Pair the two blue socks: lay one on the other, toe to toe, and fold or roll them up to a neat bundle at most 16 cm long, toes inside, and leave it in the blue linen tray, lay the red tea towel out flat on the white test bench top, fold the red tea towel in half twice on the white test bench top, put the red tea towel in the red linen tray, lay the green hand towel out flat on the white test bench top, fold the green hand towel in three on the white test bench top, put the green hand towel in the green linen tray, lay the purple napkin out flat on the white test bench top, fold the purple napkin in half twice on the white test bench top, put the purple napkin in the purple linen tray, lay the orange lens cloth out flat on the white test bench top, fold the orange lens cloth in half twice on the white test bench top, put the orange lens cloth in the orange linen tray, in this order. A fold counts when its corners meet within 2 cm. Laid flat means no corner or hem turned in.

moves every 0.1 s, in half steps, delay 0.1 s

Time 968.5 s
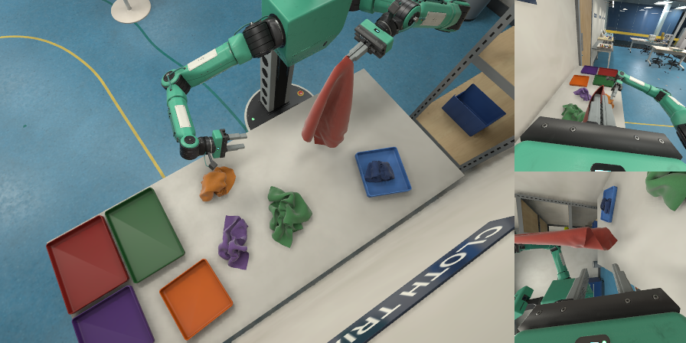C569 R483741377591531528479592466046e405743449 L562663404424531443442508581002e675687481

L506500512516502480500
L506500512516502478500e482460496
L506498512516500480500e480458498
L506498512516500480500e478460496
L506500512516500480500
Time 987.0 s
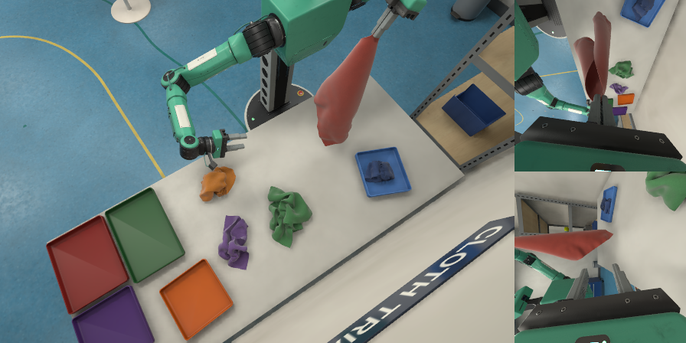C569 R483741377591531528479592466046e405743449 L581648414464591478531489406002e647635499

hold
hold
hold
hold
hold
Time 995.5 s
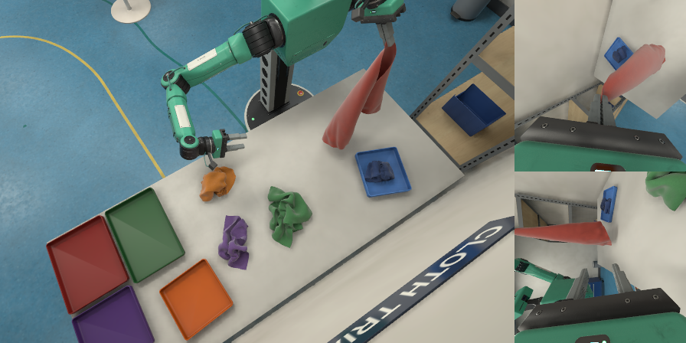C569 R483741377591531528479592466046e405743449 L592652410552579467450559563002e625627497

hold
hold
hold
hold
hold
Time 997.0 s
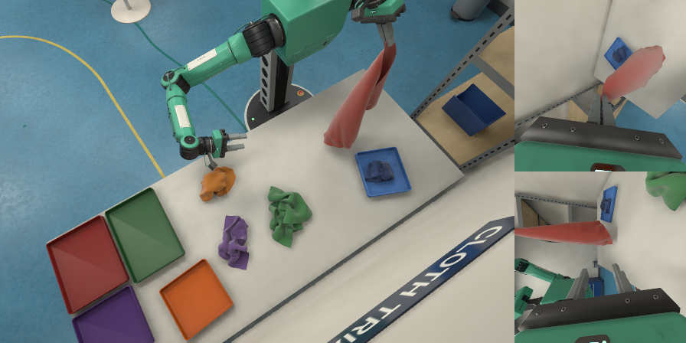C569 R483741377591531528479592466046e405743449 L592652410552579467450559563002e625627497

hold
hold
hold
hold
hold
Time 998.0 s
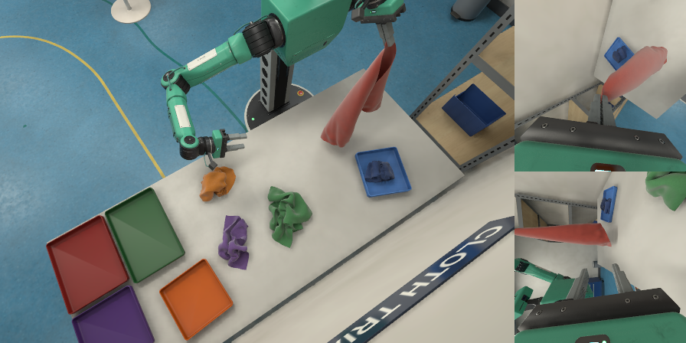C569 R483741377591531528479592466046e405743449 L592652410552579467450559563002e625627497

L500498506506514498500
L500498506512520498500
L500498506514524496500
L500498504516528496500e506504496
L500498506516528496500
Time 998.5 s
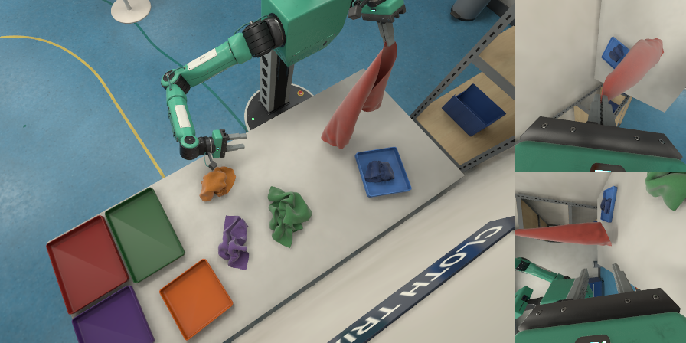C569 R483741377591531528479592466046e405743449 L592652410548581466463554575002e627628496

L500496508516528496500
L500498506516528496500
L500498506516528496500
L500500506516528496500
L498498506514526496500
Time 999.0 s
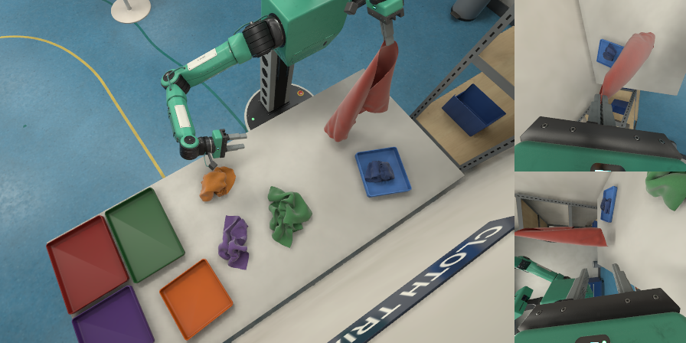C569 R483741377591531528479592466046e405743449 L592652411543584467486542590002e630630495

L498498506514526496500
L500498506516528496500e500504494
L500498506516528496500e492496502
L500496506516528494500e488492506
L498498506516528494500e492498500
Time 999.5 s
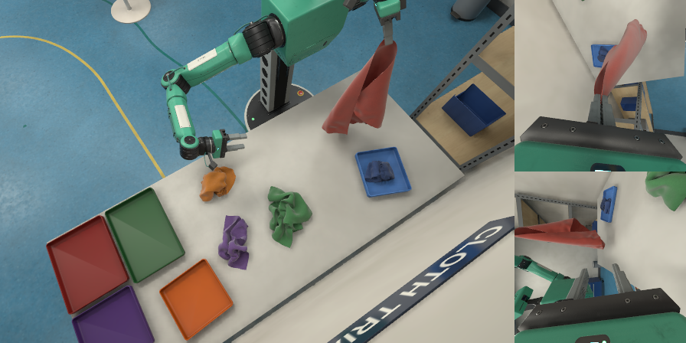C569 R483741377591531528479592466046e405743449 L592652412538588470514527595002e631630495

L498498506516528496500e498504492
L500500506516526496500
L502500506516526496500
L500500506514528496500e496502496
L500498506512530496500e492492508
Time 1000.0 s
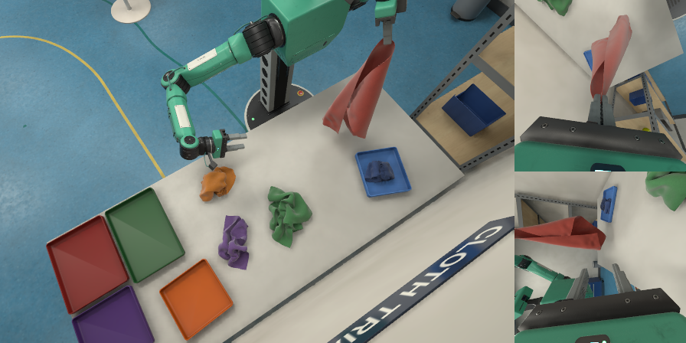C569 R483741377591531528479592467046e405743449 L591652412534590474539512591002e631631494

L498496508510530498500e498496506
L498496508508530498500e506504498
L502500506508530498500e510508492
L502500504510530498500e510508492
L500498506510532498500
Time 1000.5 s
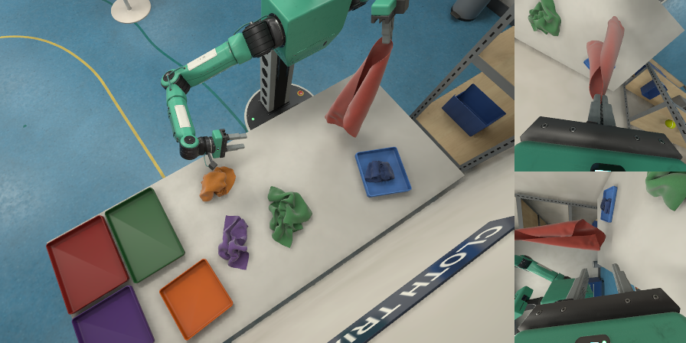C569 R483741377591531528479592466046e405743449 L591652413529592473561504579002e632631495

L498498506508532496500
L498498506508530496500
L500498506508530498500
L500498506508530498500
L500498506508532498500e504506494
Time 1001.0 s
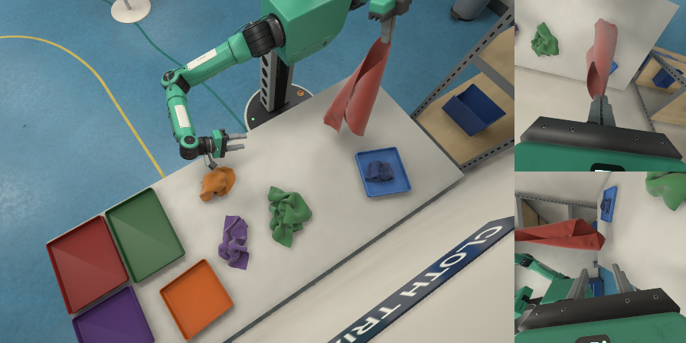C569 R483741377591531528479592466046e405743449 L590652413523594473582496557002e636634493

L498498506508532498500e498498502
L498498506508530498500e496494506
L500498506508530498500e498498500
L500498506508530498500e502504492
L500498506508530498500e502510488
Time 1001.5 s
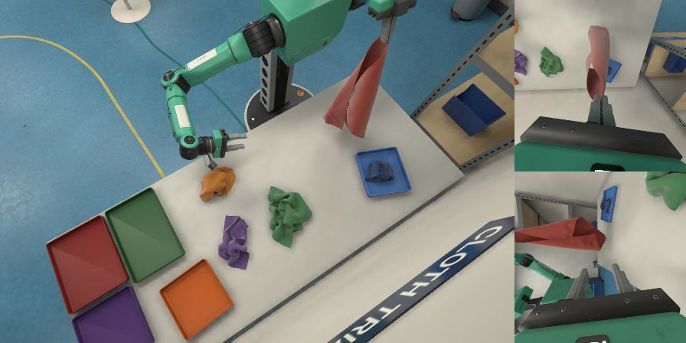C569 R483741377591531528479592466046e405743449 L590652414517595475595491531002e637634493

L500498506510532498500e502510486
L500498506510530498500
L500498506506524498500
L500498506504518498500
L500498506502510498500
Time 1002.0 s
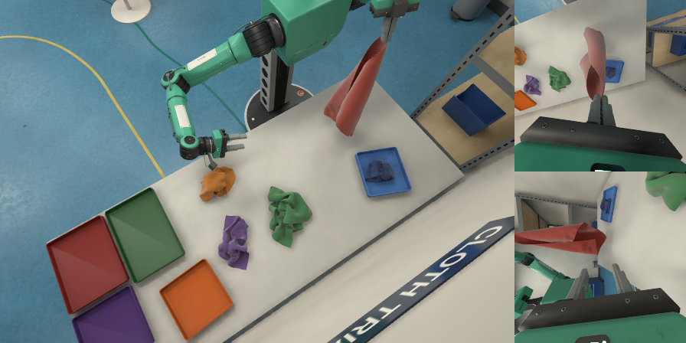C569 R483741377591531528479592466046e405743449 L590652414514597478599488508002e638636491

L500498504
hold
hold
L502498504
hold
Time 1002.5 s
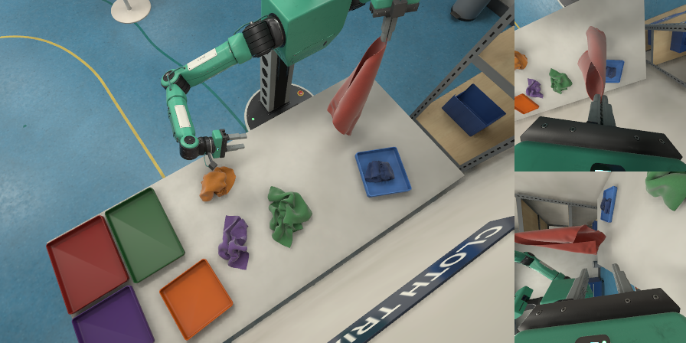C569 R483741377591531528479592466046e405743449 L590652414514597478599487505002e638636491

hold
hold
hold
hold
hold
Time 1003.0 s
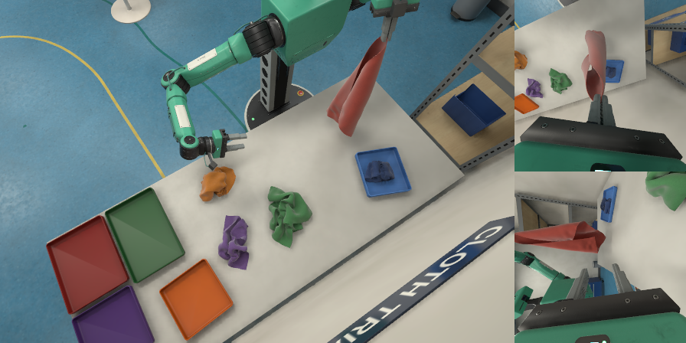C569 R483741377591531528479592466046e405743449 L590652414514597478599487505002e638636491

hold
hold
hold
hold
hold
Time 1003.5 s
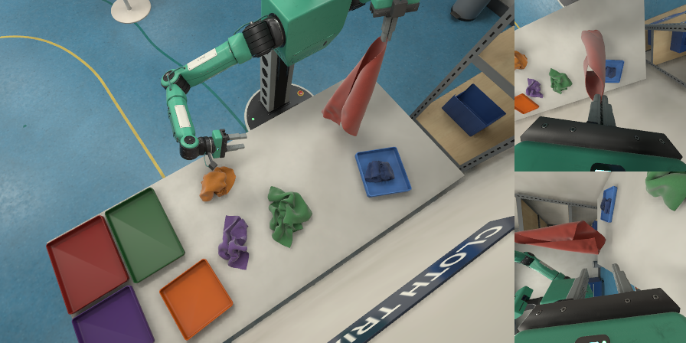C569 R483741377591531528479592466046e405743449 L590652414514597478599487505002e638636491

hold
hold
hold
hold
hold
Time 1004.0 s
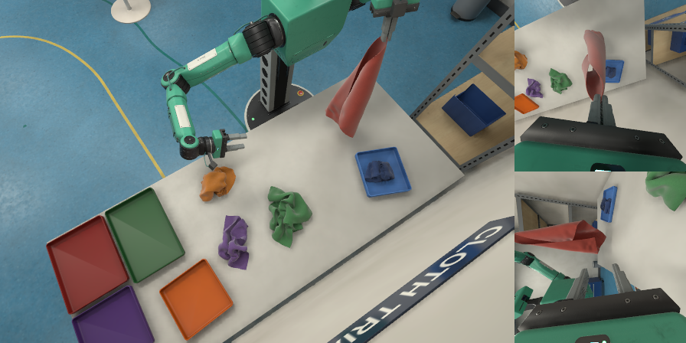C569 R483741377591531528479592466046e405743449 L590652414514597478599487505002e638636491

hold
hold
hold
hold
hold
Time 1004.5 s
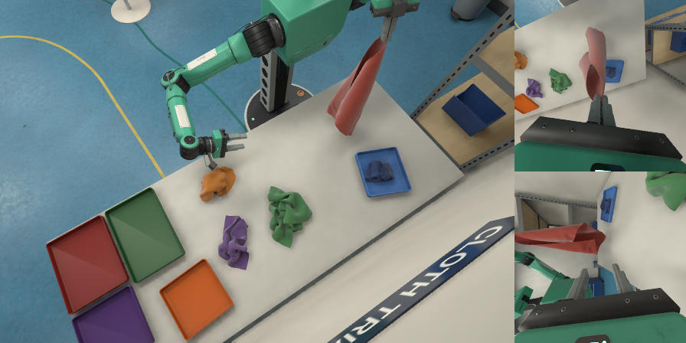C569 R483741377591531528479592466046e405743449 L590652414514597478599487505002e638636491

hold
hold
hold
hold
hold
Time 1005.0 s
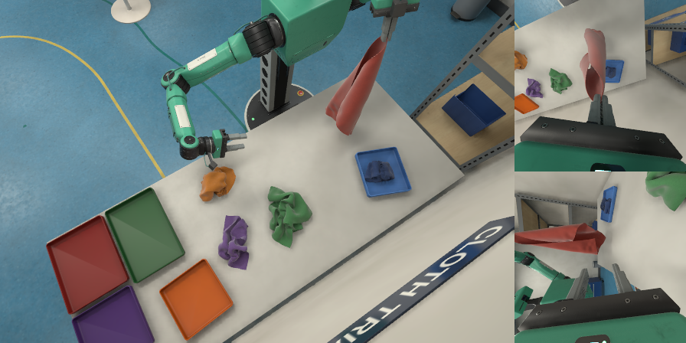C569 R483741377591531528479592466046e405743449 L590652414514597478599487505002e638636491

hold
hold
hold
hold
hold
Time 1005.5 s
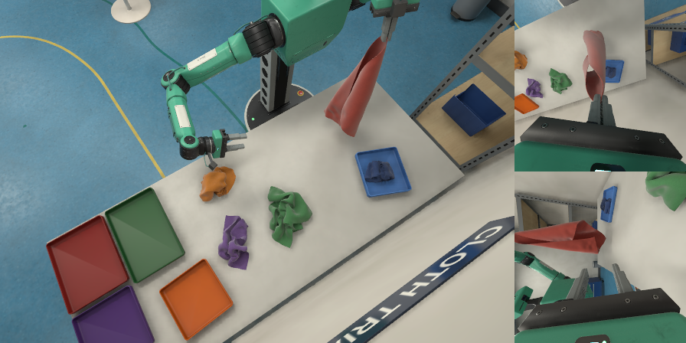C569 R483741377591531528479592466046e405743449 L590652414514597478599487505002e638636491

hold
hold
hold
hold
hold
hold
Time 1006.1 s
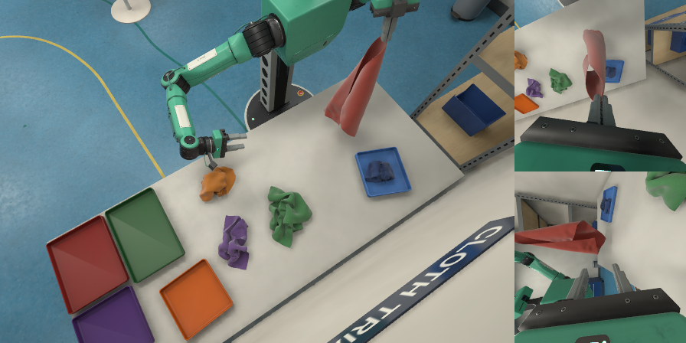C569 R483741377591531528479592466046e405743449 L590652414514597478599487505002e638636491

hold
hold
hold
hold
hold
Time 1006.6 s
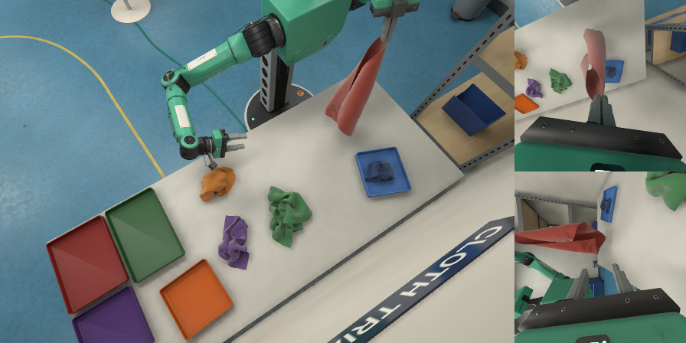C569 R483741377591531528479592466046e405743449 L590652414514597478599487505002e638636491

hold
hold
hold
hold
hold
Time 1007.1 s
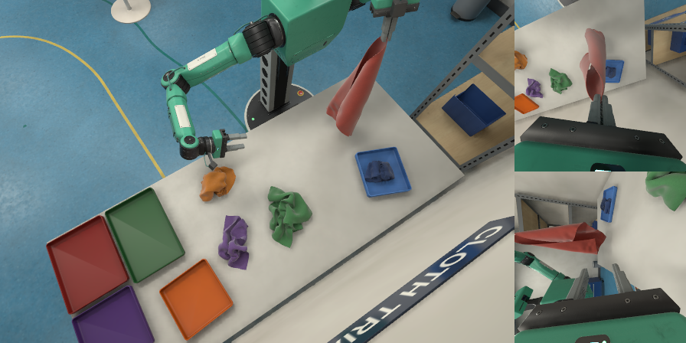C569 R483741377591531528479592466046e405743449 L590652414514597478599487505002e638636491

hold
hold
hold
hold
hold
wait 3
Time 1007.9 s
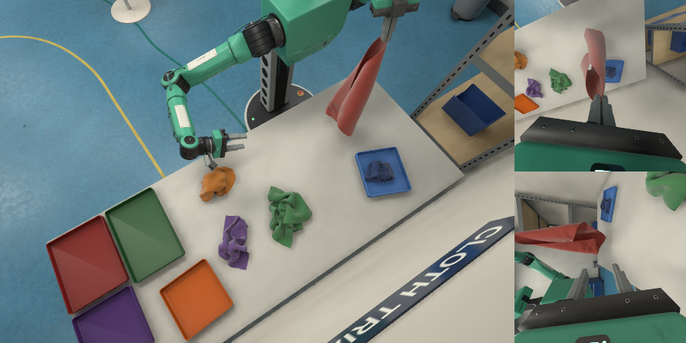C569 R483741377591531528479592466046e405743449 L590652414514597478599487505002e638636491

hold
hold
hold
hold
hold
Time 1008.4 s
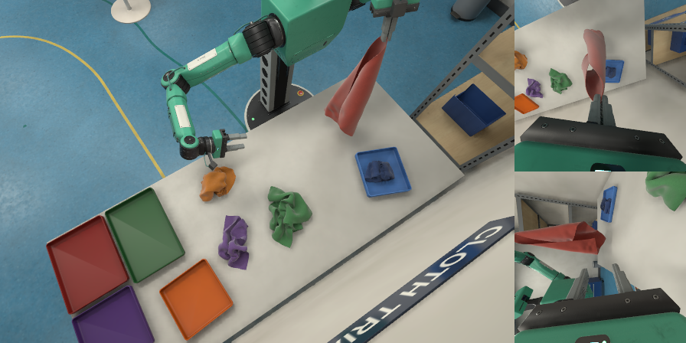C569 R483741377591531528479592466046e405743449 L590652414514597478599487505002e638636491

hold
hold
hold
hold
hold
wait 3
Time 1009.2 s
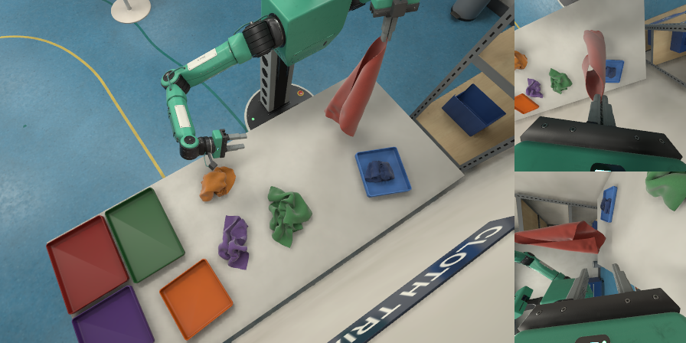C569 R483741377591531528479592466046e405743449 L590652414514597478599487505002e638636491

hold
hold
hold
hold
hold
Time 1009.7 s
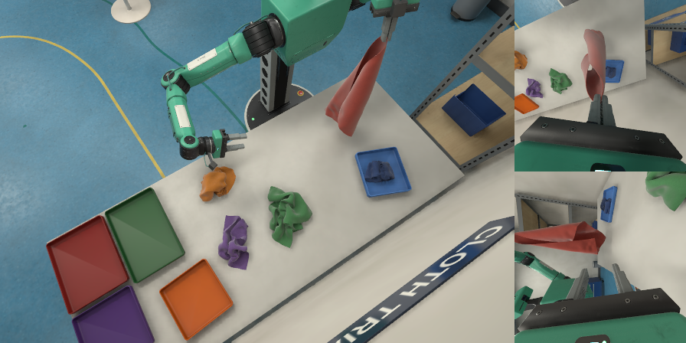C569 R483741377591531528479592466046e405743449 L590652414514597478599487505002e638636491

hold
hold
hold
hold
hold
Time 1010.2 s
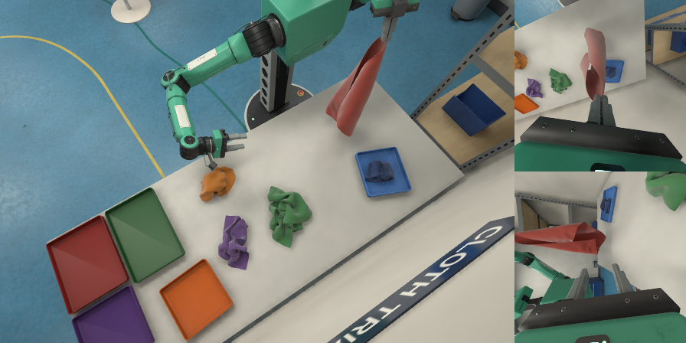C569 R483741377591531528479592466046e405743449 L590652414514597478599487505002e638636491

hold
hold
hold
hold
hold
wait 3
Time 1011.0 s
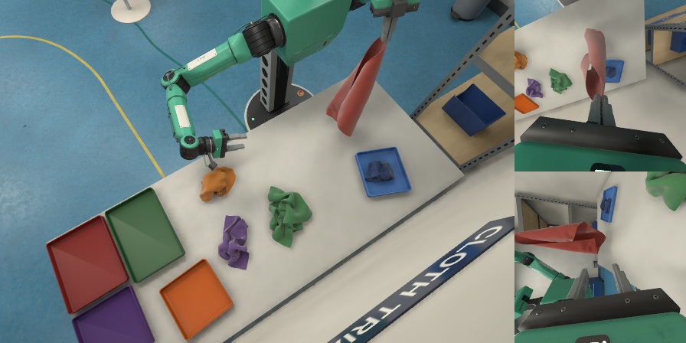C569 R483741377591531528479592466046e405743449 L590652414514597478599487505002e638636491

hold
hold
hold
hold
hold
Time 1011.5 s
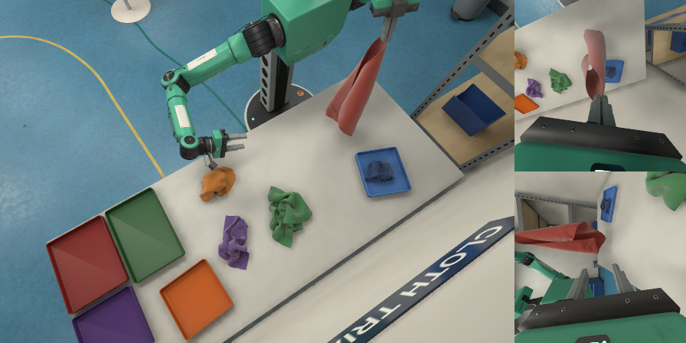C569 R483741377591531528479592466046e405743449 L590652414514597478599487505002e638636491

hold
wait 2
R510500498496496500500
R522502494490490500500
R534504488484482502500
R542506484478478502500
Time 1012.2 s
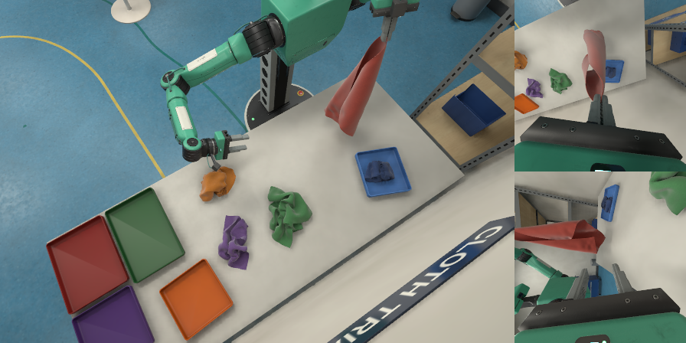C569 R487742375589533533481589459046e406739443 L590652414514597478599487505002e638636491

R546508482476478502500e508430440
R548508482478478502500e510416440
R548508482478478502500e518416438
R548508482476478502500e524420438
R548508484476478502500
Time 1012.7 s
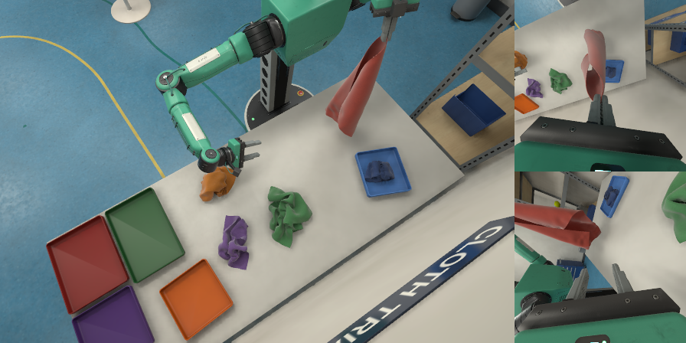C569 R499745369580542542491578438046e410719428 L590652414514597478599487505002e638636491

R548510484478476502500
R548508484478476502500
R548508486476478502500e542456446
R548506490476478502500e540472452
R548506496478478502500e540480456
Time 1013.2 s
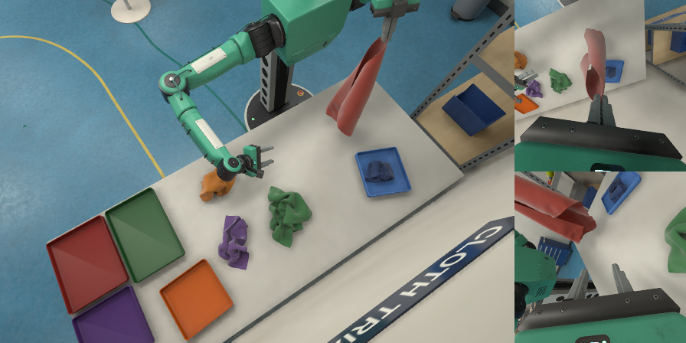C569 R511747365570552548504565424046e418707416 L590652414514597478599487505002e638636491

R550506502484478494500e540486458
R552506508492476486500e542496458
R554508514496474482500e544504458
R556508520498474482500e544512460
R556506524498476480500
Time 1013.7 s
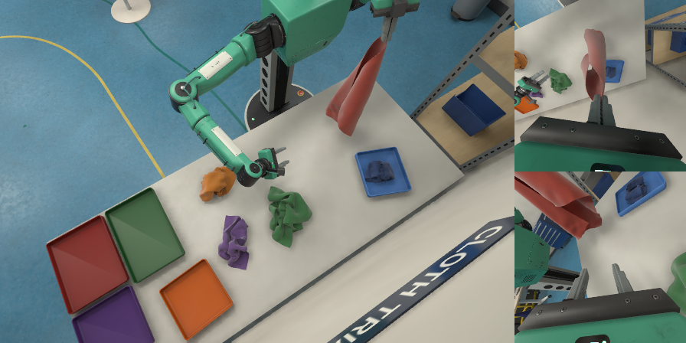C569 R526750367562550560531555422046e431705403 L590652414514597478599487505002e638636491

R556504526498476480500
R556504526498474480500e548518462
R556506528498474482500e548528464
R556508528498474482500e550534466
R556506528498474480500e552540468 Le492508496
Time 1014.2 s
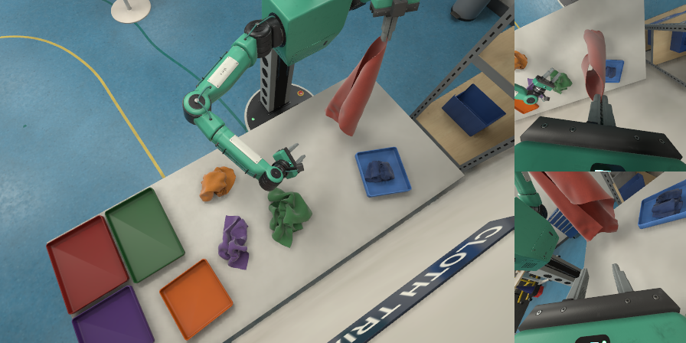C569 R541752373554541573558545432046e443711393 L590652414514597478599487505002e638636491

R556506526500474480500e556544470
R556506526500476480500e558548472
R556508528498476480500e560548474
R556508528498474480500
R556508528498474482500
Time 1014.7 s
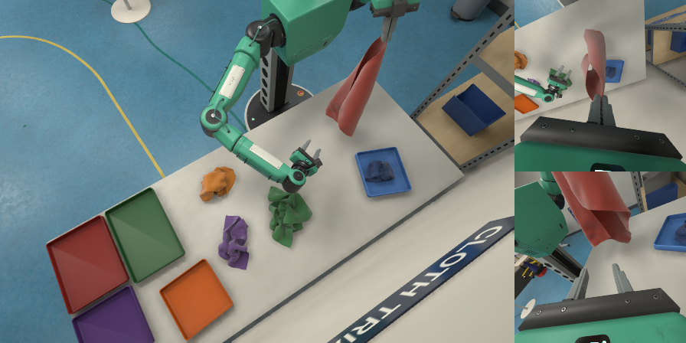C569 R556755379542532585580532449046e458722386 L590652414514597478599487505002e638636491

R556508528498474482500
R556506528498474480500
R556506528498474480500e578518482
R558508528498476482500e580516484
R558508526498476482500e582518488
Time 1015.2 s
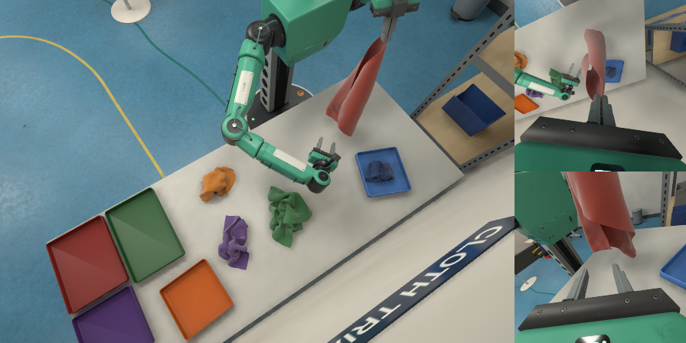C569 R571757386526527593594516469046e477727381 L590652414514597478599487505002e638636491

R558508526498474480500e586520492
R556506526498474480500e586516496
R546506524498480484500
R532502518498486490500
R516500510
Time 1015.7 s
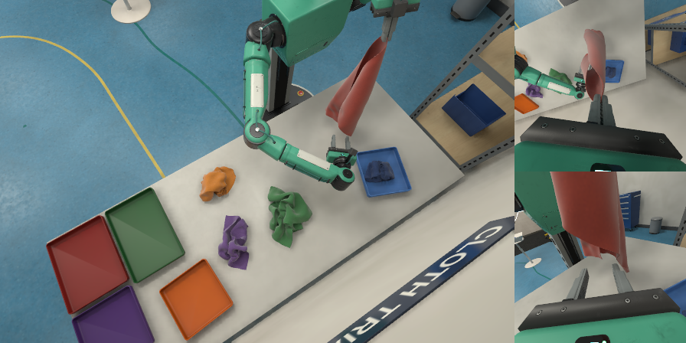C569 R584759392511526596599501489046e496731380 L590652414514597478599487505002e638636491

R504500506500498498500
hold
R500498502
hold
hold
hold
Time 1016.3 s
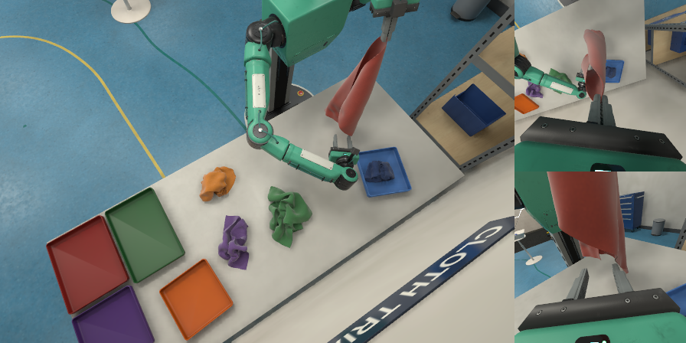C569 R585760392510526596599500490046e497732380 L590652414514597478599487505002e638636491

hold
hold
hold
hold
hold
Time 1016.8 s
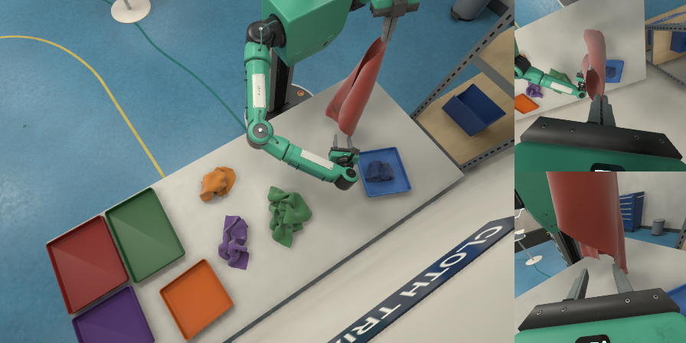C569 R585760392510526596599500490046e497732380 L590652414514597478599487505002e638636491

hold
R500500512
R500502524
R500506538
R500510544
R500510548e490506502
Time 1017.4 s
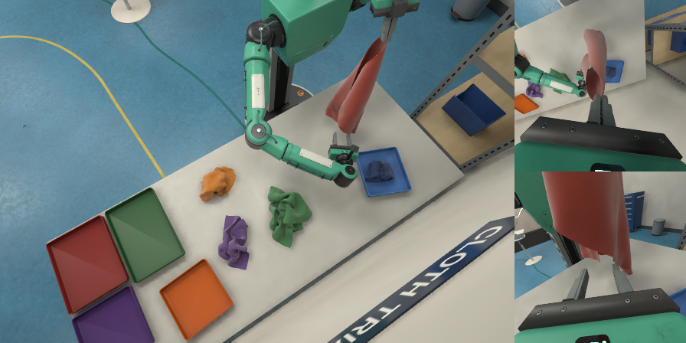C569 R585760396510526596599500490046e495732381 L590652414514597478599487505002e638636491

R500510548e490504502
R500510548e490506502
R500510548
R500508548e492522506
R500510546e492532508
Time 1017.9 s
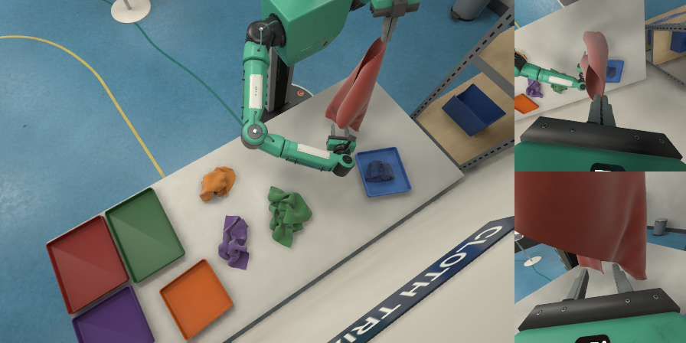C569 R585764409510526596599500490046e490736382 L590652414514597478599487505002e638636491

R498510540e494526508
R500506528e498514504
R500500516e502506502
hold
hold
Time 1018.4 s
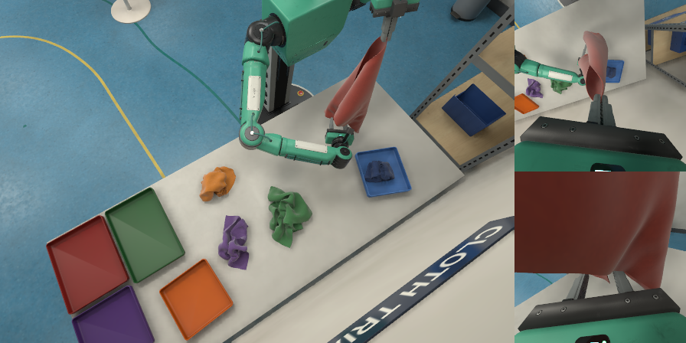C569 R585766417510526596599500490046e489739383 L590652414514597478599487505002e638636491

hold
hold
hold
hold
R502500502500500500489
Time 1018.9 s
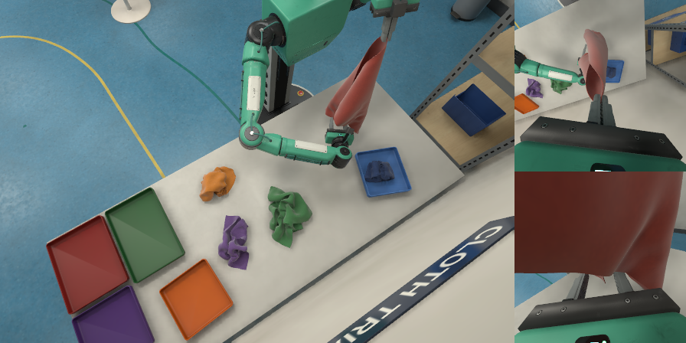C569 R585766417510526596599500490046e489739383 L590652414514597478599487505002e638635491

R502500502500500500478
R502498502
R500494504498500500488
R500496504
R500500502500500500489
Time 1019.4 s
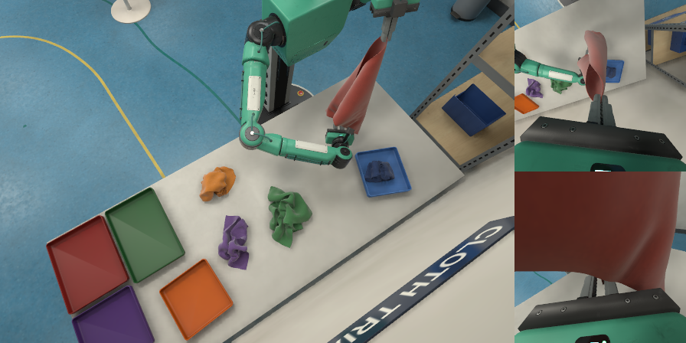C569 R585766417510526596599500490011e489739383 L590652414514597478599487505002e638635491

R500500502
R500496504
R500498504
R502500502
hold
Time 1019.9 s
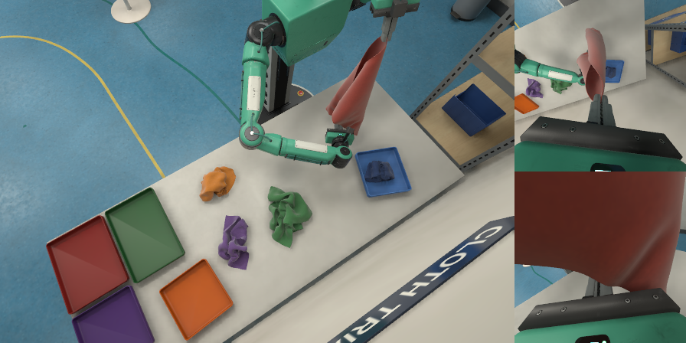C569 R585766417510526596599500490002e489739383 L590652414514597478599487505002e638635491

R502496504
R500496504
hold
R500500502
hold
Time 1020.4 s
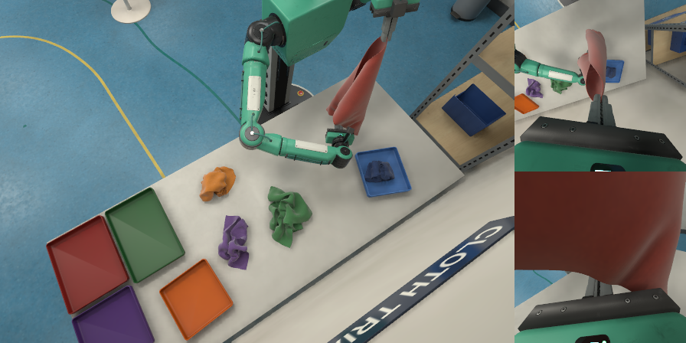C569 R585766417510526596599500490002e489739383 L590652414514597478599487505002e638635491

hold
hold
hold
hold
hold
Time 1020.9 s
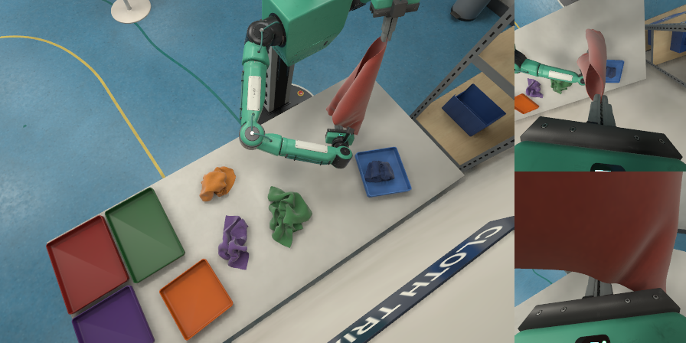C569 R585766417510526596599500490002e489739383 L590652414514597478599487505002e638635491

hold
hold
hold
hold
R498494502496502502500 L508502510500496502500
